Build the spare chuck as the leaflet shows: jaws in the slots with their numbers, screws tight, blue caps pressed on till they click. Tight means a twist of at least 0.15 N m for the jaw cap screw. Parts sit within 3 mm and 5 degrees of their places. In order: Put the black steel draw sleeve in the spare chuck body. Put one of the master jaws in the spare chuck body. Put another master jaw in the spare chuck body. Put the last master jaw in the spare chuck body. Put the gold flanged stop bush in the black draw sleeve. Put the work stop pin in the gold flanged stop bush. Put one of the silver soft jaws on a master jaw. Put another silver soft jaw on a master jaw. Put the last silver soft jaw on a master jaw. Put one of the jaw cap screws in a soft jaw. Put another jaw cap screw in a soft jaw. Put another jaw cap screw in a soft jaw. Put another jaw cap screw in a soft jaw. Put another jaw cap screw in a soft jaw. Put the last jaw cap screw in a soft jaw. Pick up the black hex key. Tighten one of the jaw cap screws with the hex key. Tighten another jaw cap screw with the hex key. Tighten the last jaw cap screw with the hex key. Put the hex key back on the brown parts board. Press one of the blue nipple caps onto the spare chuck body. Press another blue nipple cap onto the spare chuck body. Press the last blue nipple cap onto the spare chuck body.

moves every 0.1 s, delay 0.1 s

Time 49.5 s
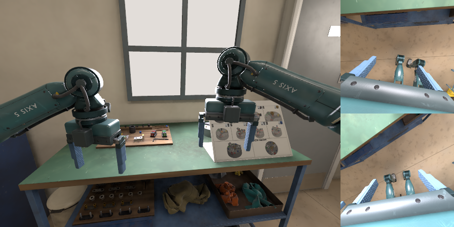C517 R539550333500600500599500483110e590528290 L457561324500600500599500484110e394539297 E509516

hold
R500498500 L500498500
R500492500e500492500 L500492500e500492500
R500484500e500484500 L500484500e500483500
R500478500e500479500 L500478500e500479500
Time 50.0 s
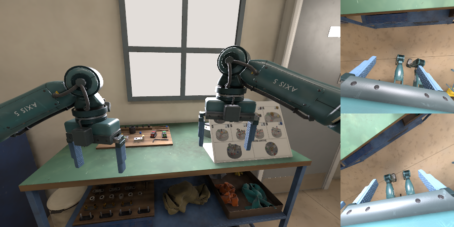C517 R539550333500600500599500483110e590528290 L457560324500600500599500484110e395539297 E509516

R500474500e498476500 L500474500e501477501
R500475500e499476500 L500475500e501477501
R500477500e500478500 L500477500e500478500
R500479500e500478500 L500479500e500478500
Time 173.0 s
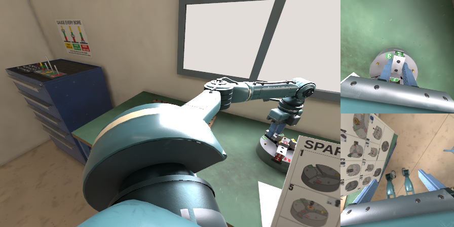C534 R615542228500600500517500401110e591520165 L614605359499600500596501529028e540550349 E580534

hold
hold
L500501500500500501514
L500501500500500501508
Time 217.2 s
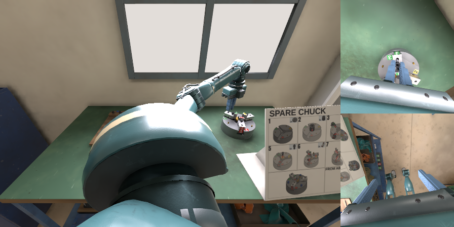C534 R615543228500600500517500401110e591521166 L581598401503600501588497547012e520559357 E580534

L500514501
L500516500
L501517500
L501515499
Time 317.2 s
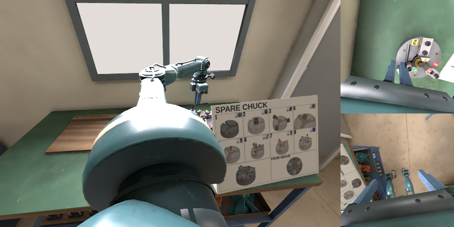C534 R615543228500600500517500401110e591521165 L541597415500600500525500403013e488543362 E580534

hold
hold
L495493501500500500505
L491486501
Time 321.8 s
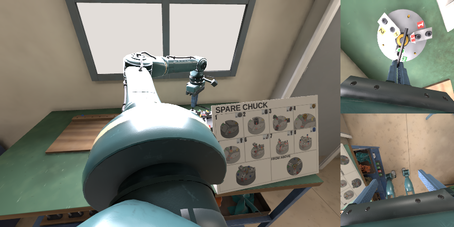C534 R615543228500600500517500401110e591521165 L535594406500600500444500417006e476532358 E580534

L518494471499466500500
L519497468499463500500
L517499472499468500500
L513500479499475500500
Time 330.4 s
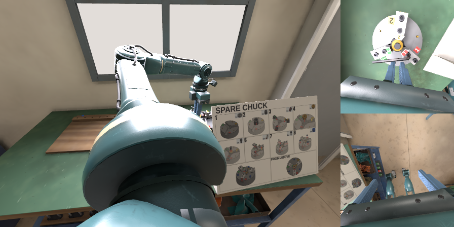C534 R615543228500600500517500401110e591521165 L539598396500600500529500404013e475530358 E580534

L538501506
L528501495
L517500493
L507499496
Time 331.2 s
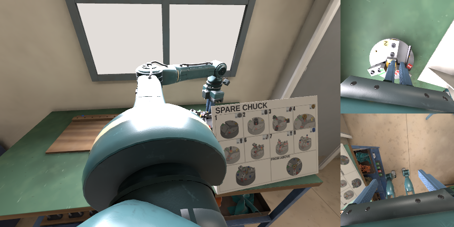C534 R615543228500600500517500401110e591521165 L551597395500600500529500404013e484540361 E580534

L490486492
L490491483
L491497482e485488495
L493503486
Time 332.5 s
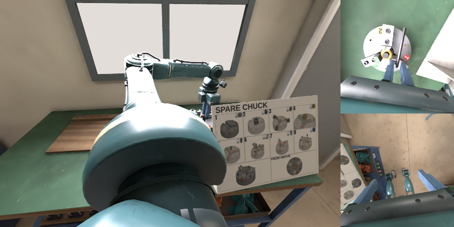C534 R615543228500600500517500401110e591521165 L546598388500600500529500404018e477533359 E580534

hold
hold
hold
hold
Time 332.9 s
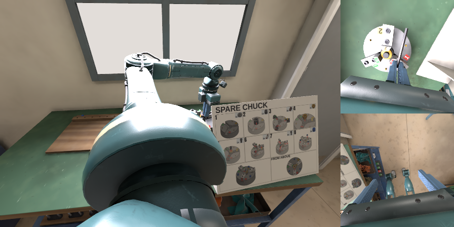C534 R615543228500600500517500401110e591521165 L546598388500600500529500404006e477533359 E580534

L500500500500508500500
L500500499500521500500
L500500498500530500500
L500500498500533500500
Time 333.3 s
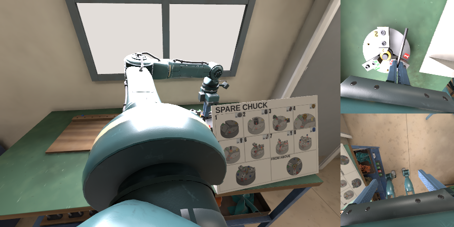C534 R615543228500600500517500401110e591521165 L546598388500600500503500400006e477532359 E580534

L499500499500534500500
L499500499500535501500
L499500499501535501500
L499500499502535501500
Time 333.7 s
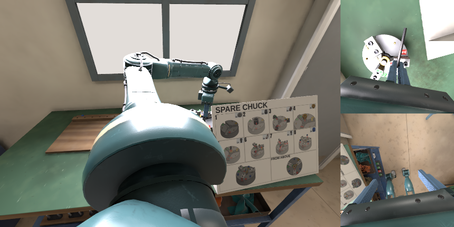C534 R615543228500600500517500401110e591521165 L546598387501600499455499411006e476532359 E580534

L499500500501528501500
L499500500501515501500
hold
hold
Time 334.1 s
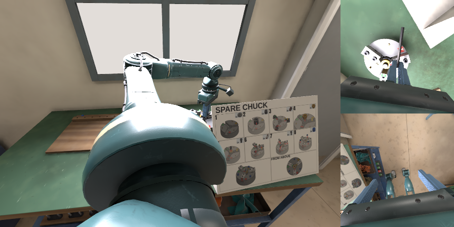C534 R615543228500600500517500401110e591521165 L546597387500600499435499424007e476532358 E580534

L500501500501510500500
L500501499501516500500
L500501499501512500500
L500501499501506500500
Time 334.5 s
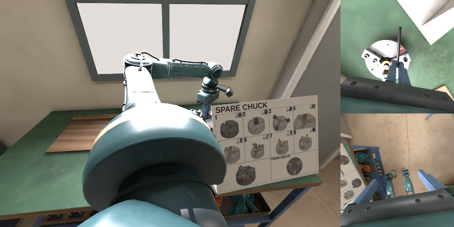C534 R615543228500600500517500401110e591521165 L546597387500600499426499433008e476532358 E580534

hold
hold
L500501499500489500500
L500501499500478500500
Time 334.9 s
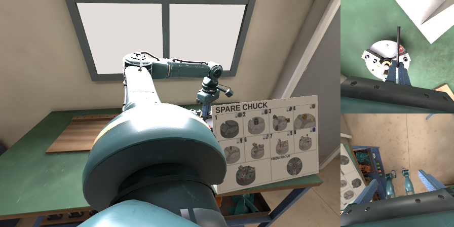C534 R615543228500600500517500401110e591521165 L545597387500600499431499428007e476532358 E580534

L501501499500482499500
L501499499501492499500
L500494499500497500500
L500489497500497500500
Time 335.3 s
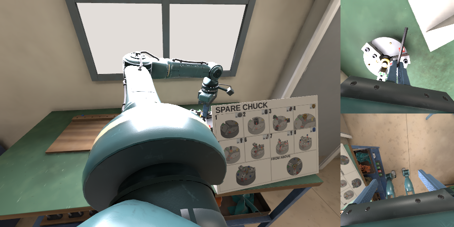C534 R615543228500600500517500401110e591521165 L545597387500600500444500417006e476532358 E580534

L498488490500493500500
L497490484500489500500
L497493486499490499500
L498497492499494500500
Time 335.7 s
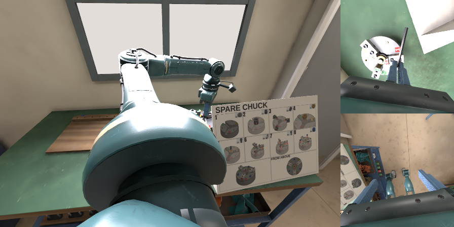C534 R615543228500600500517500401110e591521165 L544592382500600500455500411006e473529357 E580534

hold
L500501499500499500500
hold
hold
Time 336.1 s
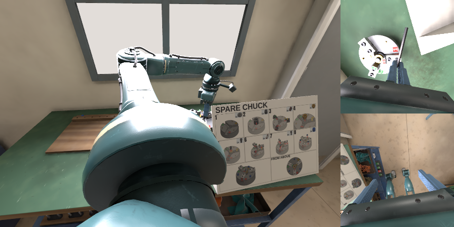C534 R615543228500600500517500401110e591521165 L544592381500600500457500410006e473528357 E580534

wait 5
L500503500
L500506500
L500506500500499500500
L500504500
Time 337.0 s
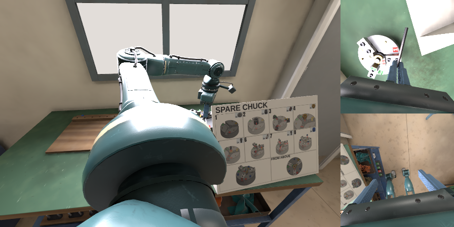C534 R615543228500600500517500401110e591521165 L544594381500600500458500409006e473529357 E580534

L501503499
L501503499
L501504500
L500505500
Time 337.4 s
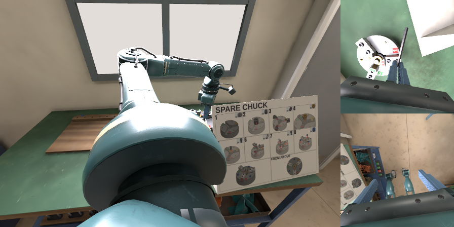C534 R615543228500600500517500401110e591521165 L544596381500600500458500409006e474529357 E580534

hold
hold
L500501500500500500514
L500501500500500500507
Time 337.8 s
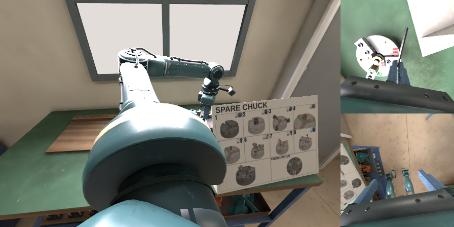C534 R615543228500600500517500401110e591521165 L544596381500600500458500409008e474529357 E580534

hold
hold
L498499501500499500500
L489499504500491500500
L481500508500484500500
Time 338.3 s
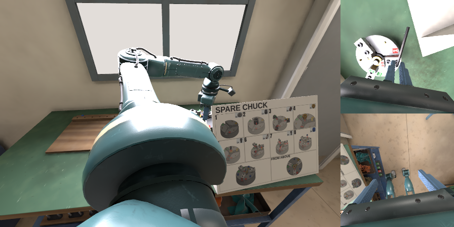C534 R615543228500600500517500401110e591521165 L543596381500600500460500408013e472528356 E580534

L483500519500488500500
L494499528
L518500521
L537500507
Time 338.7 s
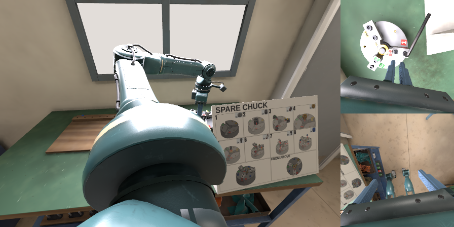C534 R615543228500600500517500401110e591521165 L539596390500600500474500404013e474529357 E580534

L539500486
L529500469
L508500459
L488500459500500499500e480482493
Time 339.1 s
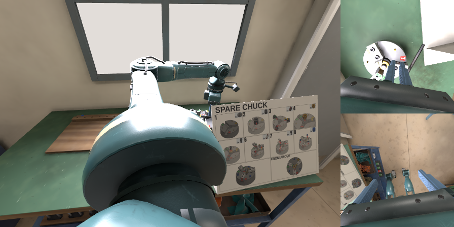C534 R615543228500600500517500401110e591521165 L553596382500600500473500404012e480535360 E580534

L469500471e470473487
L459501488e466468482
L459501511
L469500529
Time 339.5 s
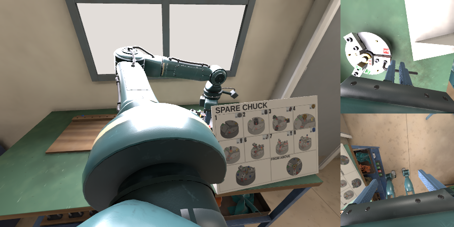C534 R615543228500600500517500401110e591521165 L540597373500600501473501404013e467524353 E580534

L489500540
L509500542
L528500531
L540500514
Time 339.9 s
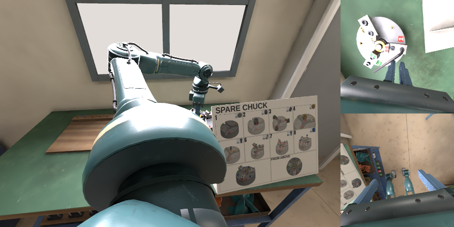C534 R615543228500600500517500401110e591521165 L538597389500600499473500404013e473529357 E580534

L541501491
L533501473
L514500461
L494500458
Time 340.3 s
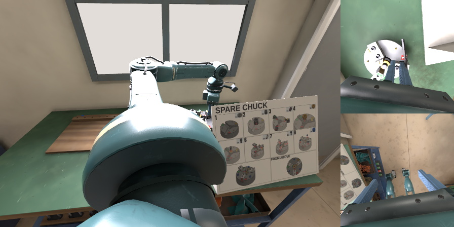C534 R615543228500600500517500401110e591521165 L553597383500600500473500404013e480536360 E580534

L474500467
L460500483
L458500505
L465500525
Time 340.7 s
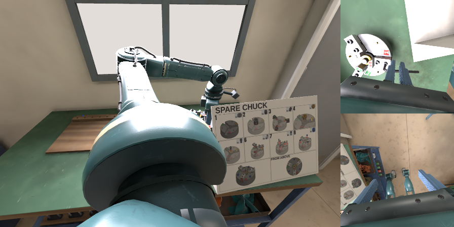C534 R615543228500600500517500401110e591521165 L541597372500600501473501404013e468523354 E580534

L484501539
L504500543
L524500534
L538500519
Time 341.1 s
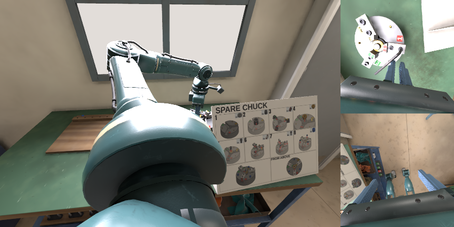C534 R615543228500600500517500401110e591521165 L537597388500600499473500404013e472528356 E580534

L542501497
L536501477
L519500463
L500499457
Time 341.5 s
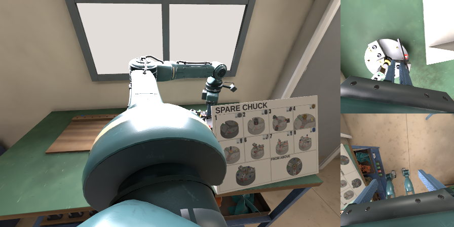C534 R615543228500600500517500401110e591521165 L553597384500600500473500404013e481536360 E580534

L478500464e474478490
L463501478e466471484
L458501500
L462500520
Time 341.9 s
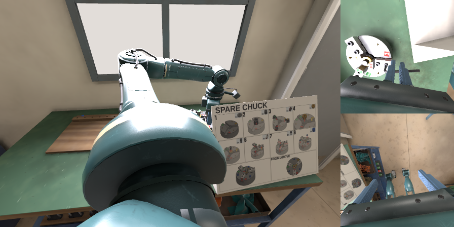C534 R615543228500600500517500401110e591521165 L540597373500600501473501404013e468524354 E580534

L479500536
L498500544
L519500538
L535500524
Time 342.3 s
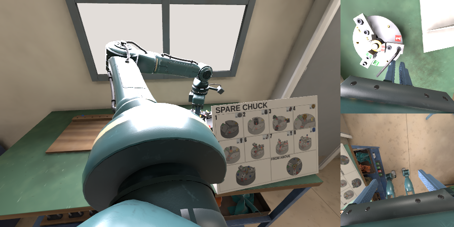C534 R615543228500600500517500401110e591521165 L538597389500600499473499404013e471527356 E580534

L542501502
L539501482
L524500465
L505500457
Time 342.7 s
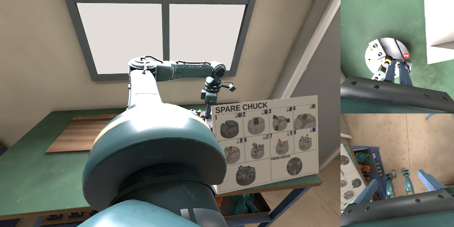C534 R615543228500600500517500401110e591521165 L552597385500600499473500404013e481537360 E580534

L482500462
L466500474
L458500495
L460501515
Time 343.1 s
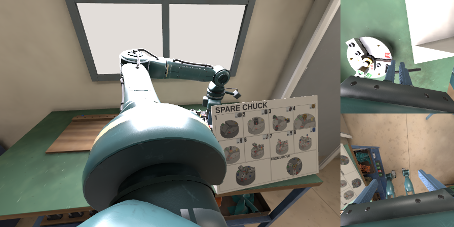C534 R615543228500600500517500401110e591521165 L543597372500600501473501404013e469524354 E580534

L474501532
L492500542
L515500540
L533500529
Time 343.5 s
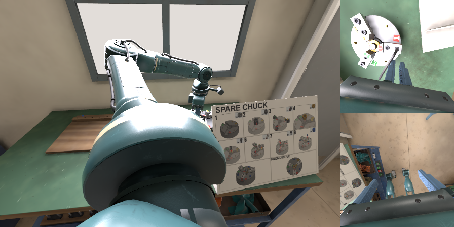C534 R615543228500600500517500401110e591521165 L535597386500600500473500404013e471526355 E580534

L541500507
L541500489
L529500481
L515500482
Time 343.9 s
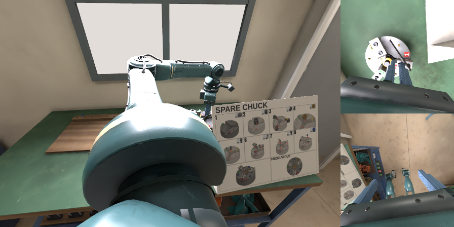C534 R615543228500600500517500401110e591521165 L552598387500600499473499404013e482537360 E580534

L506500489
hold
hold
hold
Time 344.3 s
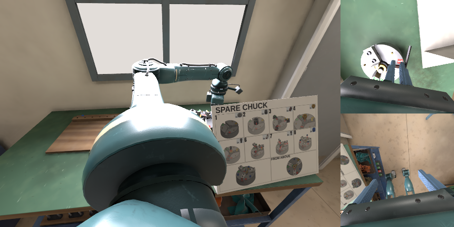C534 R615543228500600500517500401110e591521165 L554598383500600500473500404013e482538361 E580534

L496493503500500500505
L492486505
L487486499
L483491491e483485494
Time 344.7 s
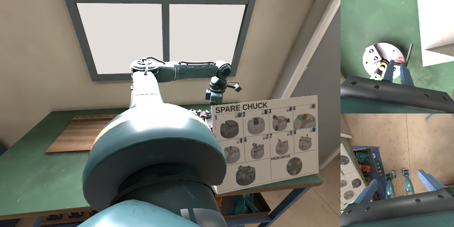C534 R615543228500600500517500401110e591521165 L552594385500600500473500404018e479534360 E580534

L483497490e484487494
L487503492
L493512496
L498517499
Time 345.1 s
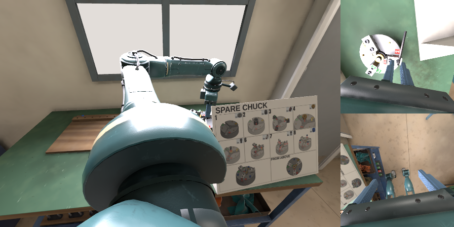C534 R615543228500600500517500401110e591521165 L546594381500600500473500404018e474530357 E580534

L500512500
hold
hold
hold
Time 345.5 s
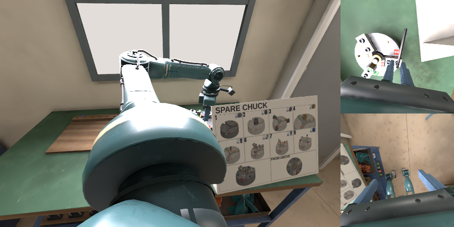C534 R615543228500600500517500401110e591521165 L545598381500600500473500404018e474530358 E580534

L500500500500500500483
hold
hold
hold
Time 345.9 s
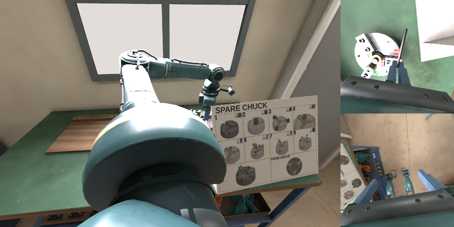C534 R615543228500600500517500401110e591521165 L545598381500600500473500404006e474530358 E580534

L500500500500501500500
L500500499500513500500
L499500499500526500500
L499500499500532500500
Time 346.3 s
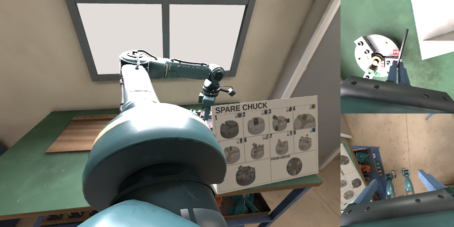C534 R615543228500600500517500401110e591521165 L545598380500600500455500411006e474530357 E580534

L499500499501533500500
L498500500501534500500
L498500500501535501500
L498500501502535501500
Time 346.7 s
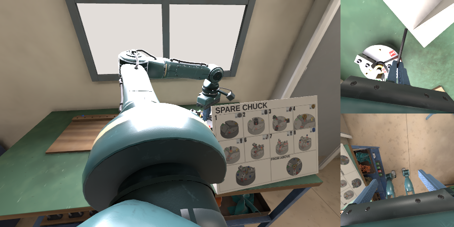C534 R615543228500600500517500401110e591521165 L545598380500600498418499443006e474530357 E580534

L499500501502533500500
L499500501502523500500
hold
hold
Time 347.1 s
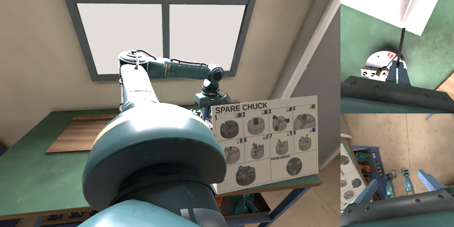C534 R615543228500600500517500401110e591521165 L544598380499600499405499470006e473530357 E580534

L500501500501510499500
L500501500501517499500
L500501500501513499500
hold
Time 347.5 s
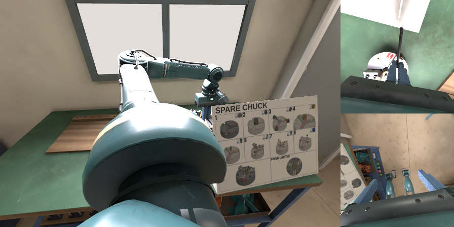C534 R615543228500600500517500401110e591521165 L544598380500600499401499483007e473530357 E580534

hold
L500501500500503499514
L500501500500503499513
hold
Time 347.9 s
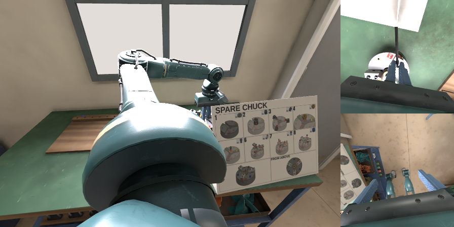C534 R615543228500600500517500401110e591521165 L544598380500600499401500485019e473530357 E580534

hold
L501498500
L501493500
L500485500500498500500
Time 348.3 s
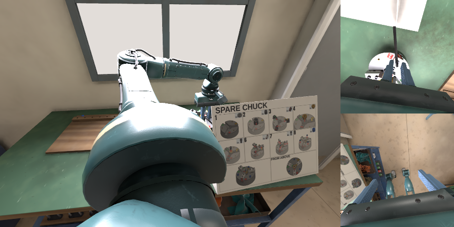C534 R615543228500600500517500401110e591521165 L544597380500600500401500486020e473530357 E580534

L498477498496489499500
L497475496491479497500
L497485496487469494500
L497497495485462491500
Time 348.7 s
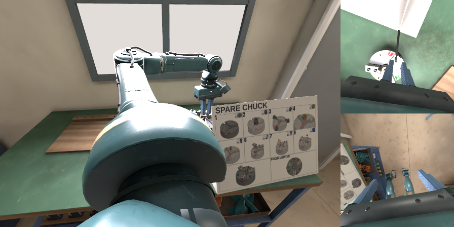C534 R615543228500600500517500401110e591521165 L543588379507599489409502457020e470528356 E580534

L498504496485459489500
L498505497487459487500
L498505499490459485500
L498504500492459483500
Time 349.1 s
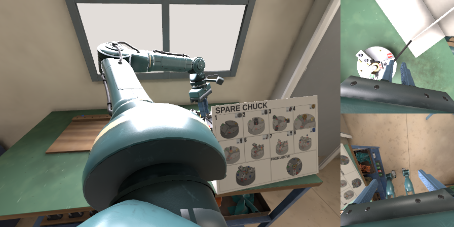C534 R615543228500600500517500401110e591521165 L542590378535592484453502412020e459523349 E580534

L498504501495459482500
L498504503497460482500
L498504504500464484500
L497505505503468486500
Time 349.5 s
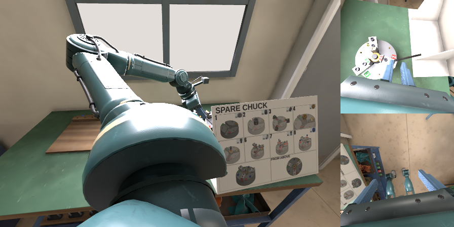C534 R615543228500600500517500401110e591521165 L541592379561579509511503401020e449516339 E580534

L497507504503475488500e516465492
L499510502502485492500
L501511501501493496500
L501507500
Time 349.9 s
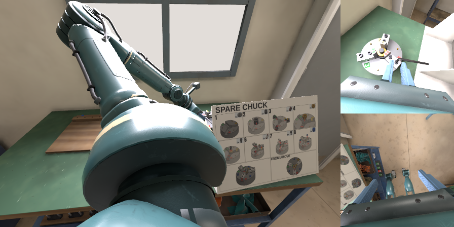C534 R615543228500600500517500401110e591521165 L540596380565571528537503407020e457504338 E580534

L500503500500499500500
hold
hold
hold
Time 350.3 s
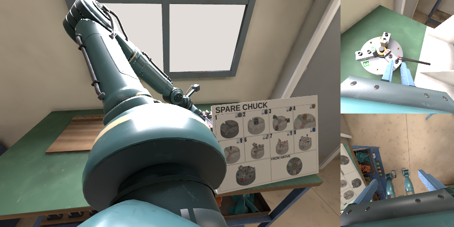C534 R615543228500600500517500401110e591521165 L540597379565571529538503408020e459503339 E580534

hold
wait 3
L503503502e507498504
L506507503e515497508
L507508503
